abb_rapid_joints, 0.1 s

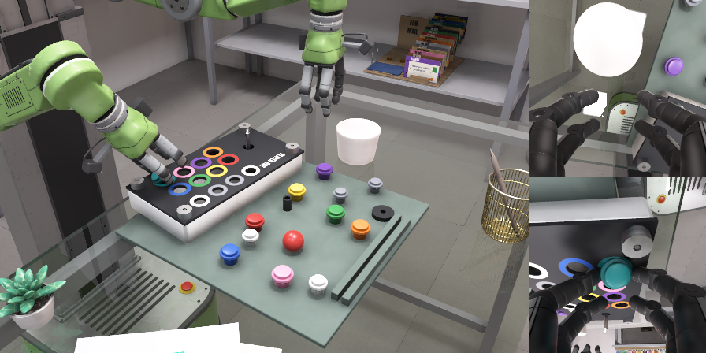R joints 0 -40 45 110 84 -134 -108, 340 -65 77, 10 53 -84, -98 18 0, 26, tips 18 -21 146, 18 21 146, -18 20 146, -18 -20 146. L joints 4 -19 89 40 125 142 -141, 495 229 119, 0 0 -100, 16 -99 0, 40, tips 19 28 147, 18 -28 147, -18 -28 147, -18 28 147. Torso joints 647. Base. Camera 912 -600 551, -47 69 -55, 84 55 -2
T_ROB_R: MoveAbsJ [0.3,-39.9,44.9,110.4,83.5,-134.3,-107.7], vmax, fine, tool0;
T_ROB_R: g_MoveTo 26.2;
T_ROB_R: Set_thumb [18.2,-21.0,145.8];
T_ROB_R: Set_index [18.4,21.1,145.8];
T_ROB_R: Set_middle [-18.4,19.8,145.9];
T_ROB_R: Set_ring [-18.4,-19.8,145.7];
T_ROB_L: MoveAbsJ [4.2,-18.9,88.9,39.9,124.5,141.9,-140.5], vmax, fine, tool0;
T_ROB_L: g_MoveTo 39.9;
T_ROB_L: Set_thumb [18.8,27.7,146.9];
T_ROB_L: Set_index [18.4,-28.2,146.6];
T_ROB_L: Set_middle [-18.4,-27.9,146.5];
T_ROB_L: Set_ring [-18.4,27.8,146.7];
Set_torso [647.3];
Set_base [0.0,0.0,0.0];

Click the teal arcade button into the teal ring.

T_ROB_R: MoveAbsJ [0.3,-39.8,44.5,110.6,83.2,-133.9,-108.2], vmax, fine, tool0;
T_ROB_R: g_MoveTo 4.0;
T_ROB_R: Set_thumb [18.2,-11.7,143.2];
T_ROB_R: Set_index [18.4,7.5,142.1];
T_ROB_R: Set_middle [-18.4,7.4,142.2];
T_ROB_R: Set_ring [-18.4,-7.4,142.0];
T_ROB_L: g_MoveTo 39.7;
T_ROB_L: Set_index [18.4,-28.1,146.6];
T_ROB_L: Set_middle [-18.4,-26.9,146.6];
T_ROB_L: Set_ring [-18.4,27.7,146.8];
